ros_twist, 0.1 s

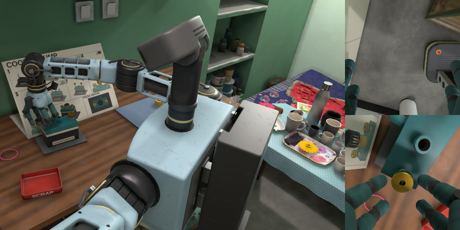R 608 -93 117, 0 0 -100, -100 -4 0, 36, tips 19 -26 131, 19 26 131, -19 26 131, -19 -26 131. L 338 472 220, 0 0 -100, 0 -100 0, 112, tips 19 66 131, 19 -66 131, -19 -66 131, -19 66 131. Base. Camera -160 576 811, 32 -78 -55, -89 -44 11

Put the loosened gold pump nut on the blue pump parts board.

right_twist: {linear: {x: 0.032, y: -0.010, z: -0.008}, angular: {x: 0.02, y: 0.07, z: -1.82}}
right_gripper: {position: 0.036}
right_thumb: {thumb_x: 0.000, thumb_y: 0.000, thumb_z: 0.000}
right_index: {index_x: 0.000, index_y: 0.000, index_z: 0.000}
right_middle: {middle_x: 0.000, middle_y: 0.000, middle_z: 0.000}
right_ring: {ring_x: 0.000, ring_y: 0.000, ring_z: 0.000}
left_twist: {linear: {x: 0.000, y: 0.000, z: 0.000}, angular: {x: 0.00, y: 0.00, z: 0.00}}
left_gripper: {position: 0.112}
left_thumb: {thumb_x: 0.000, thumb_y: 0.000, thumb_z: 0.000}
left_index: {index_x: 0.000, index_y: 0.000, index_z: 0.000}
left_middle: {middle_x: 0.000, middle_y: 0.000, middle_z: 0.000}
left_ring: {ring_x: 0.000, ring_y: 0.000, ring_z: 0.000}
cmd_vel: {linear: {x: 0.000, y: 0.000}, angular: {z: 0.00}}
